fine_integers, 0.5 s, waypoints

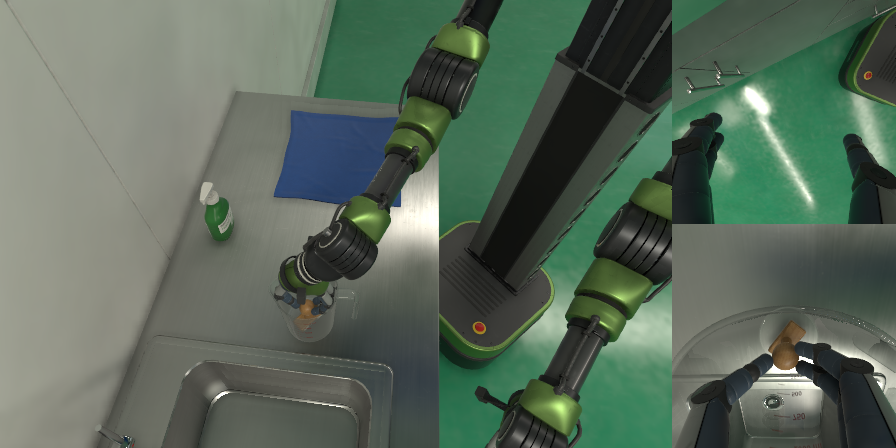R 751 -34 991, 2 -3 -100, -74 67 -3, 23, tips 0 -20 145, 12 20 146, -12 19 146. L 585 366 884, 3 1 -100, -96 -27 -3, 126, tips 0 75 145, 12 -74 147, -12 -74 147. Camera 923 295 1806, -34 -45 -83, -79 61 -1
75142,-3385,99065,-12726,28600,-514,2277,0,-2027,14488,1151,1985,14638,-1152,1935,14619,58530,36551,88371,-24841,18818,-307,12610,0,7519,14543,1152,-7410,14652,-1151,-7410,14652

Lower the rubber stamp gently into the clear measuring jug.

75134,-3415,99581,-12719,28599,-501,2976,0,-2389,14531,1151,2174,14649,-1151,2390,14692,58514,36556,88381,-24838,18816,-305,12610,0,7519,14542,1151,-7410,14652,-1152,-7410,14652
